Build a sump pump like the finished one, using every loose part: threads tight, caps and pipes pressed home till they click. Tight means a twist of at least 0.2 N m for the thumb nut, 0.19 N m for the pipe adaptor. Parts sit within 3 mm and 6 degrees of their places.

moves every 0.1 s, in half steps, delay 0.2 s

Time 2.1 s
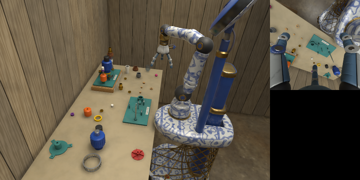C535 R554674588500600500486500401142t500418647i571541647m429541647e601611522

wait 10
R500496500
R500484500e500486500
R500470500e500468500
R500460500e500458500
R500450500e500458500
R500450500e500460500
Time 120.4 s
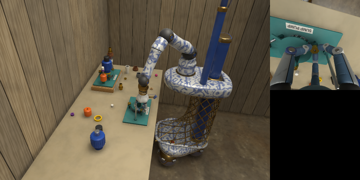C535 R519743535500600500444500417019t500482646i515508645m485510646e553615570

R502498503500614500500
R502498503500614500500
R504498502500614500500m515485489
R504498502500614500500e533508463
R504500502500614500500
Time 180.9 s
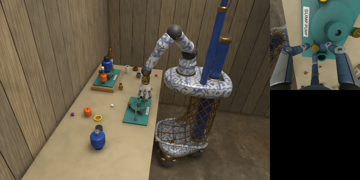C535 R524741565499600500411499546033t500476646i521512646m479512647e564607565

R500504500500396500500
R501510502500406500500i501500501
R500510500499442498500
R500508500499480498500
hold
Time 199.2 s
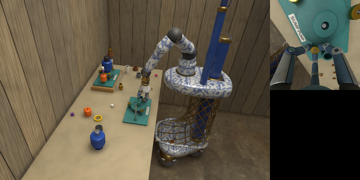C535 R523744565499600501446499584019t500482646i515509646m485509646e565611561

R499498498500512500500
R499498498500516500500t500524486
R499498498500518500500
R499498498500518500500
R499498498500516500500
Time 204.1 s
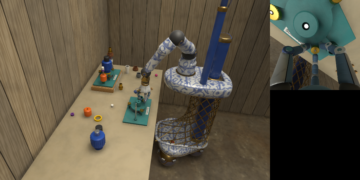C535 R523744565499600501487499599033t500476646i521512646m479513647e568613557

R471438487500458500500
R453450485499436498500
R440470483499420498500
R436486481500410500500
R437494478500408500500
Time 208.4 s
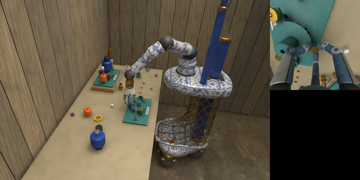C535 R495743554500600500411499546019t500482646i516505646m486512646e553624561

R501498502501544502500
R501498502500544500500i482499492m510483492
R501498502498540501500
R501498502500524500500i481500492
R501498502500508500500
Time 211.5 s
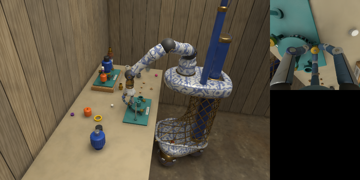C535 R495744555499600500446499584022t500482648i516510647m483510647e555626557

Rt500523488i475485482m525485483
Rt500528483i468481475m532481475
Ri469482475m531482476
R500498500500506500500
R500498500500512500500
R500498500500516500500m530481476
R498498501501518502500
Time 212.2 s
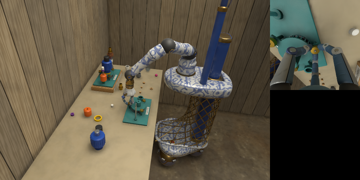C535 R495744555500600500449500586018t500484646i515508646m485510646e555627557

R498498501501518502500
R498498501500516500500i467485476m528479477
R498498501500514500500e505506492
R498498501500514500500
R498498501500514500500
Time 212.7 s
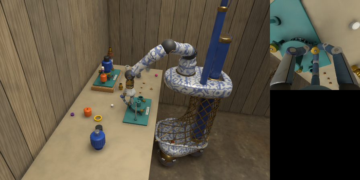C535 R495744555500600501462499593018t500484646i516506646m487511646e556627556

R499496503500512500500i466487476m526476477
R501496502500510500500
R501496502500510500500
R501496502500510500500i466489476m526475476
R501496502501510502500
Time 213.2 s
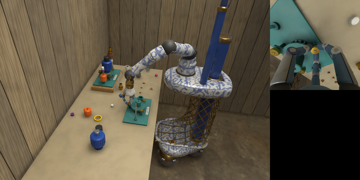C535 R495744555500600500473499596018t500484646i516505646m487512646e557628555

R501498502501508502500i465491476m525474476
R501498502500506500500
R500498500500506500500m524472476
R500496500500506500500
R500496500500506500500t501526484i465492476
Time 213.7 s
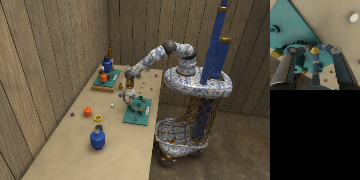C535 R495744555499600501479499598018t500484646i515505646m487512646e557629554

R501498502500506500500
R503498501500506500500t501526484i465493476m524471475
R503498501500506500500
R503498501500506500500
hold
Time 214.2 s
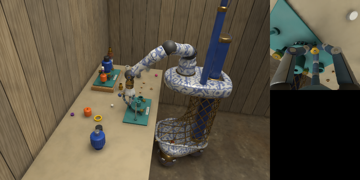C535 R494744555499600500484499599018t500484646i515506646m486512646e557629554

R503498501500504500500
Rt501526484i465494477m525470475
hold
hold
hold
Rt501526484i465494477m524469474
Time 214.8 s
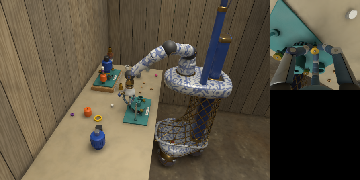C535 R494744555499600500486499599018t500484646i514506646m485511646e557629554

hold
R503498501
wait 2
Rt501526484i468493478
Rt500514493i484494491m517485489
Rt500500501i500499500m501500500
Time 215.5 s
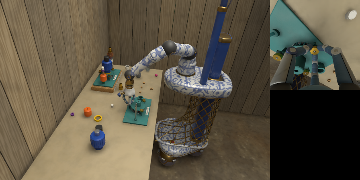C535 R494744555499600500486499599018t500484646i512508645m483509646e557629554

Rt500499500i501500500m499500500
Rt500499500i500502500m498500500
Rt500499499i500502499m498500500
Rt500498499i500502499m498500500
Rt500495499i504504499m496502500
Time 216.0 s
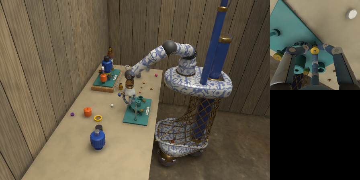C535 R494744555499600500487499599023t500481647i516508647m482511647e558629554

Rt500495500i505504500m498501500
hold
Ri502501501
hold
hold
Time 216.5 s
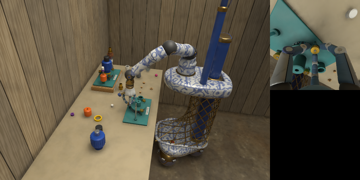C535 R495744555499600500487499599033t500476646i521513646m479512647e558629554

R500500500500452500500i500499500
R500500500500412500500
R498498501500436500500
R500498500500478500500
hold
hold
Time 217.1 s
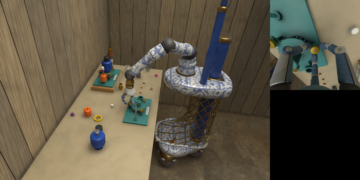C535 R495744555499600500448499585033t500475646i521512647m479512647e556627557

hold
Rt500505500i496498500m504498500
hold
Rt500505500i496498500m504498500
Rt500505500i496497500m504498500
Rt500505500i496497500m505498500
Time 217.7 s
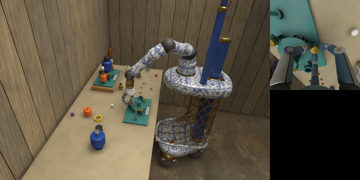C535 R495744555499600500447499585027t500479646i519511647m481511647e556626557

Rt500499500i496497500m500500499
R500500500500504500500t500506497i493496496m508495496
R501502502500510500500t500516491i480489487m521488487
R501500502500516500500t500524486i472484479m530483479
R501500502500518500500t500519490i477487485m524486485
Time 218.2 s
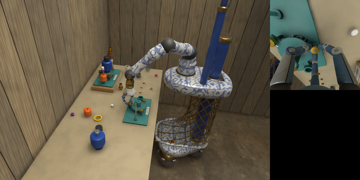C535 R495744555499600500448499585022t500481647i516509647m483510647e556626557

R501498502500518500500t500521489i474486483m526485483
R500498500500516500500t500522488i472485481m527484481e507508489
R500498500500514500500t500523487i471486479m527483480
R500498500500512500500m527482480
R500498500500512500500i470486478m527481479
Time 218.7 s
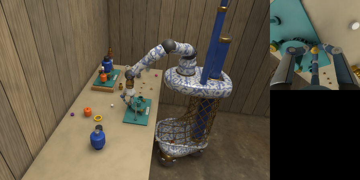C535 R495744555499600500462499592018t500483646i516507646m486510646e557628555

R500498500500512500500t500525485i468485476m528480477
R500498500500510500500i467486476m528479477
R500498500500510500500m527478477
R500498500500510500500
R500498500500510500500
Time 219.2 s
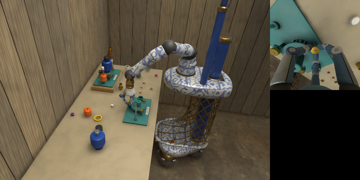C535 R495744555499600500472499596018t500484646i516506646m487511645e557628554

R500498500500508500500i466488475m526477477
R500498500500506500500
R500498500500506500500
Ri465489475m525476477
R500498500501506502500
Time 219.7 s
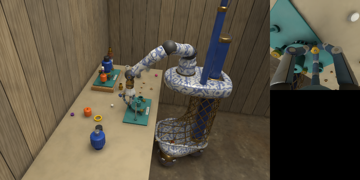C535 R495744555500600500479500598018t500484646i517506646m487511645e557629554

hold
R500498500500506500500t501525485i464490475m524474477
R500498500499506498500
R500498500500506500500
R500498500500506500500
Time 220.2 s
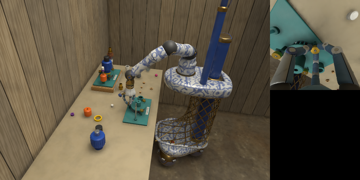C535 R495744555499600501483499599018t500484645i516506646m487511645e558629553

R500498500500506500500t501525485i464491475m524473477
hold
hold
hold
Rt501525485i463492475m523472477
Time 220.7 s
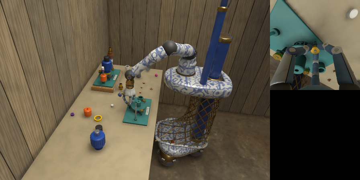C535 R495744555499600501487499599018t500484646i516506646m487510646e558629553

hold
hold
R500498500
hold
hold
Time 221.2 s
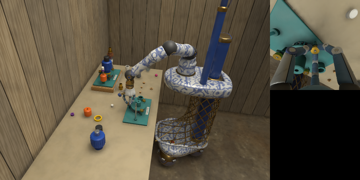C535 R495744555499600501486499599018t500484646i515507646m486509646e558629553

Rt501513494i481493490m515487490
Rt500501500i500499500m501500500
Rt500499500i501500500m499500500
Rt500499500i501501500m499500500
Rt500498499i500502499m498499499
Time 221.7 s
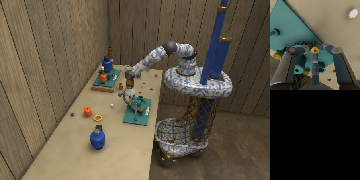C535 R495744555499600501487499599021t500482646i517507646m485511646e558629553

Rt500498499i501502499m498500499
Rt500496499i502503499m497501499
Rt500498500i502501500
Rt500498501i502502501m498501501
Rt500498501m498500501
Ri501502501
Ri501501500
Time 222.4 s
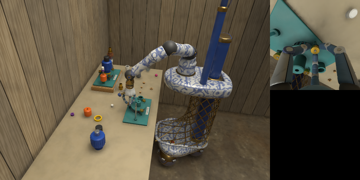C535 R495744555499600501487499599029t500478646i520510646m481512646e558629553

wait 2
R500470500t500499500i501501500m499501500
R500438500
R501410502500498500500
R503396501500492500500
R507406493502466499500
R515432486502436499500
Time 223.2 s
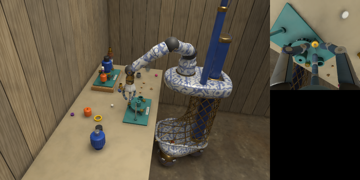C535 R495732555499600500487500599034t500475646i521513646m479512646e562622555

R520458483502418499500e518466517
R522478482501410497500e511476514
R522492482501408497500
R520498483500406500500
R522500482500406500500
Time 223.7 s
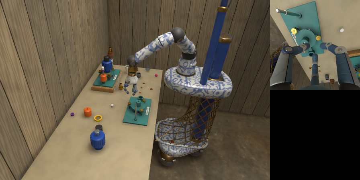C535 R499715551499600500433499574034t500475646i521513646m479513646e568610560

R523498484502408499500
R520498483501408497500
R520498483499408498500
R520498483499408498500e501488513
R523500484500408500500
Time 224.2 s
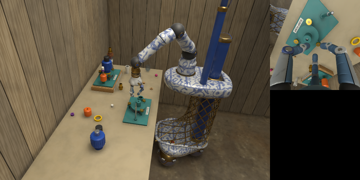C535 R505715546499600500400499494034t500475646i521513646m479513646e568604566

R522500482500408500500
R520498483500406500500
R521500485502408499500
R522500482501408497500
R522504482499406498500
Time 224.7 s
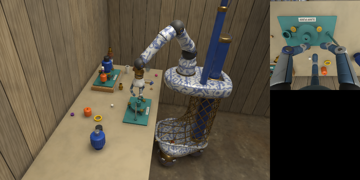C535 R511715541499600500442499418034t500475646i521513646m479513646e568601570

R521510485500412500500
R518514487500426500500e494504501
R514520489500442500500
R511528491500454500500
R507536493500464500500
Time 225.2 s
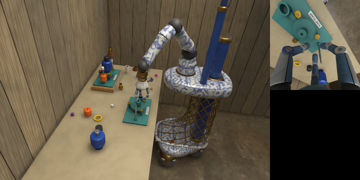C535 R517717537500600500522500402034t500475646i521513646m479513646e566601573

R505556492500478500500
R502574496500490500500
R502564499
R501544502
R499526503
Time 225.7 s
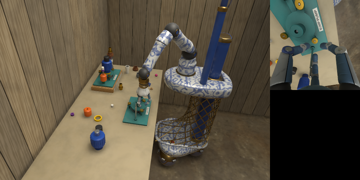C535 R519731535501600501549500413034t500475646i522513646m479513646e560607570

R499514503500500500500
hold
hold
hold
R498512501
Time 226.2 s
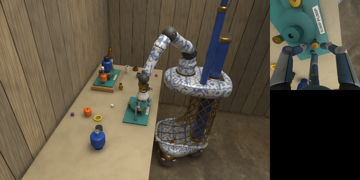C535 R519738535501600501549500413034t500475646i522513646m479513646e557612568

R498524501
R500522500
R500514500
R501510502
R501508502
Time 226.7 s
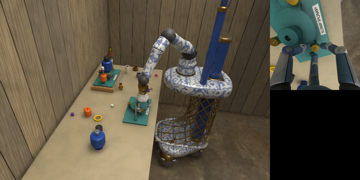C535 R519742535501600501549500413034t500475646i522513646m479513646e556614567

hold
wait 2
Rt500504500i496497500m504498500
hold
Rt500504500m504498500
Rt500504500i496498500m504497500
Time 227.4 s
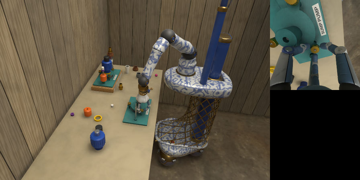C535 R519743535501600501549500413032t500476646i521512646m479512646e555615567

Rt500504500i496498500m504497500
Rt500502499i496498498m504498498
Rt500508496i488493493m512493493
Rt500515492i481489488m519489488
R500500500498510501500t500516492i480489487m520488487
R500498500498528501500t500516492i479489487m521487487
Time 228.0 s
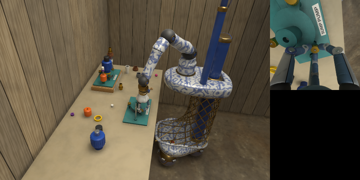C535 R519743535501600501549500413021t500481646i516509646m484510646e555615567

R500498500500540500500t500512494i483492491m515489491
R500498500500542500500i483493491
R500498500500542500500i482494491m515488491
R500498500499544498500m515487491e514502484
R500498500500544500500
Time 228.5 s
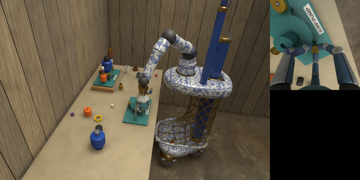C535 R519743535500600500525500403020t500482645i516507645m486511645e557615565

R500498500500542500500
R501500502500542500500i481495491m513486491
R502500499500544500500t500514493i479494489m516485489
R502498499500544500500t500516492i476493487m518483487
R500498500500544500500t500518490i474492485m520482484
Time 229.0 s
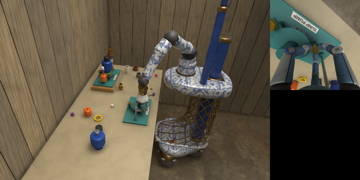C535 R519743535501600500484500401019t500483645i516507645m486511645e560616561

R500498500500532500500i474493485m520481484
R500498500500516500500
hold
hold
hold
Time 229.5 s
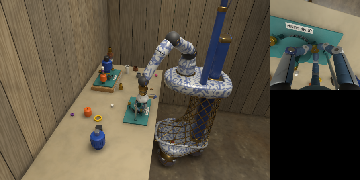C535 R519743535501600500454500411018t500483645i516506645m486510645e562616559

Ri474494485m519480484
hold
hold
hold
Rt500509496i487496494m511490494
Rt500501500i500499500m501500500
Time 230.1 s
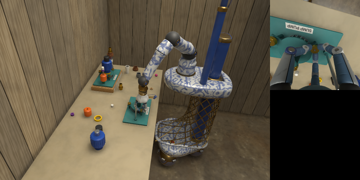C535 R519743535501600500454500411018t500483645i515507645m486510645e562616559

Rt500499500i501500500m499501500
Rt500499500i501501500
Rt500498499i501501499m498500499
Rt500498499i501501499
Ri501501500m498500500
hold
Rt500499501i502502501m497501501
Rt500498501i502503501m497501501
Rt500498501i502503501
Rt500498501m498500501
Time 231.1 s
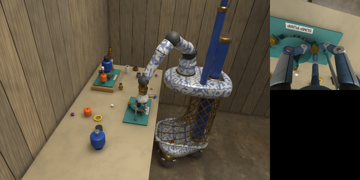C535 R519743535501600500453500412028t500478645i519509646m482512646e562616559

hold
Ri501501500m499500500
hold
R500502500
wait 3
Rt500505500i496498500m504497500
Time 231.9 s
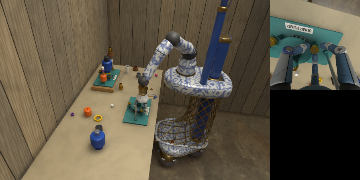C535 R519743535501600500453500412033t500476647i521512646m479512647e562616559

hold
Rt500505500i496498500m504497500
Rt500505500i496498500m504498500
Rt500501500i496498500m504498500
Ri496498500m501500500
R500500500500504500500t500507497i494497497m507496496
R501502502500512500500t500518492i482490489m519489488
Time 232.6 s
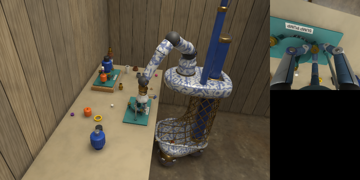C535 R519743535501600500453500412022t500481647i517509647m484509647e562616559

R501502502500516500500t500522489i477487484m525486484
R500500500500518500500m523485485
R502500499500518500500t500519490i477487485
R502500499500516500500t500522488i473486482m524482482
R500500500500514500500t500524486i470486479m527480479
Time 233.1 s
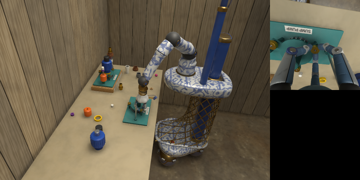C535 R519744535500600500444500417018t500483646i516508646m486510646e562617558

R500498500500514500500t500526484i467485476m529478476
R500498500500512500500
R502500499500510500500
R502498499500510500500m527477477
R502498499500510500500
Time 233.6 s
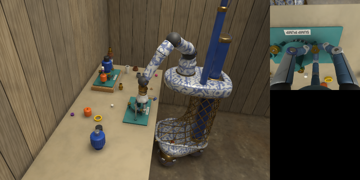C535 R518744535501600500434500425018t500483646i516507646m487510646e563617557

R502498499498510501500i466486475
R502498499498510501500
R502498499500510500500
R501498497500508500500i466487475m527476476
R502498499500506500500
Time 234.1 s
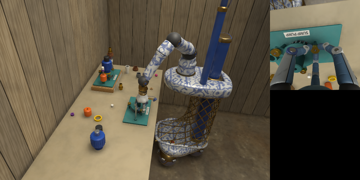C535 R519744535500600499427499431018t500484646i516507646m487511646e564617557

R502498499500506500500
hold
R502498499500504500500i466487475m526475476
R500498500500506500500
R500498500500506500500
